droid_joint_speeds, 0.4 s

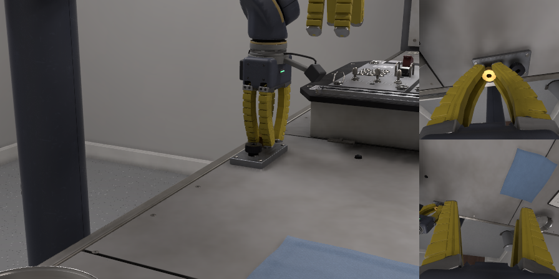R joints 80 64 -76 86 124 -117 72, 591 -529 1030, 0 0 -100, -20 -98 0, 110. L joints 74 -15 -107 67 -124 86 37, 498 -226 803, 0 0 -100, -40 -92 0, 11. Camera 540 -1278 1103, -13 95 -27, 99 13 0

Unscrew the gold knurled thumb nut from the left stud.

[0.00, 0.00, 0.00, 0.00, 0.00, 0.00, 0.00, 0.00, -0.13, 0.03, 0.21, -0.01, -0.29, 0.22, 1.72, 0.98]
